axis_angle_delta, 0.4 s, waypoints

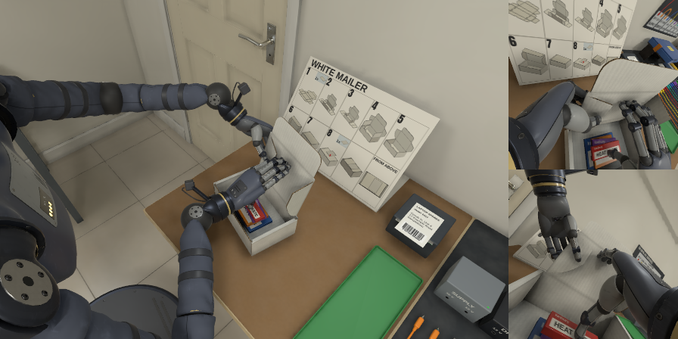R 577 -50 912, 80 2 -61, 61 2 80, 96, tips 13 -35 107, 21 120 116, 4 120 116, -12 121 113, -28 117 92. L 620 4 934, -22 -81 -55, -95 5 31, 10, tips 15 -35 124, 21 -59 125, 4 -60 126, -12 -57 122, -28 -57 110. Base. Camera 245 -478 1569, 37 55 -75, 84 -55 1

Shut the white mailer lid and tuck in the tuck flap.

right position: 0.0 -0.1 -1.1; rotation: 0.05 -0.93 -0.36 1.0; thumb: 0.4 -1.1 -0.9; index: 0.0 0.0 0.0; middle: 0.0 0.0 0.0; ring: 0.0 0.0 0.0; little: 0.0 0.0 0.1
left position: 0.1 0.0 -0.1; rotation: 0.18 0.91 0.38 0.2; gripper: 0.9; thumb: 0.1 -0.2 0.0; index: 0.0 0.0 0.0; ring: 0.0 0.1 -0.1; little: 0.0 0.0 0.0
base: 0.0 0.0 0.0
